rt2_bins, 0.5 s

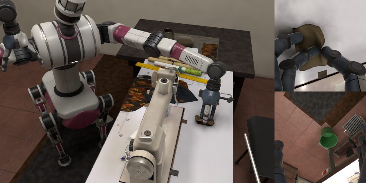R 399 -250 1033, 0 0 -100, 0 100 0, 126, tips 0 -75 145, 23 74 147, 0 74 147, -23 74 147. L 872 410 789, 21 -26 -94, 58 -74 34, 1, tips 0 11 145, 23 -37 145, 0 -8 146, -23 -31 146. Camera 1491 -300 1649, -68 39 -62, 49 87 0

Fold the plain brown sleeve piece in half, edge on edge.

0 128 128 128 128 128 128 0 128 128 128 128 128 128 128 128 128 128 128 128 128 128 128 128 128 128 222 128 138 128 128 128 128 128 123 127 128 129 127
